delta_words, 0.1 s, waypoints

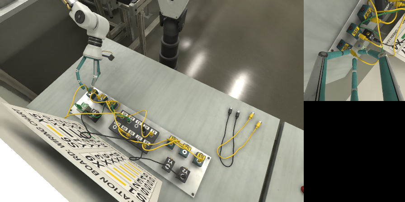R -323 611 388, -28 66 -70, -28 -75 -60, 27, tips 0 -22 199, 17 10 200, -16 9 199. Base. Camera 688, -2 89 46, 100 2 0

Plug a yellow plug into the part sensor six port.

R up 3 near 1 tipaway 0 open 1t500501500i501499501m500500499 B500501500
